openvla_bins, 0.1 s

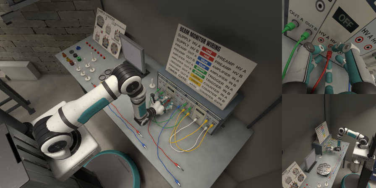R 185 50 1157, 73 -39 56, 59 78 -22, 37, tips 0 -26 147, 25 -8 147, 16 21 146, -16 22 147, -26 -8 147. Base. Camera 1064, -7 -56 -82

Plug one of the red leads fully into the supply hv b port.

128 128 128 128 128 128 56 128 130 128 126 129 128 127 128 128 129 127 128 129 128 128 128 128 128
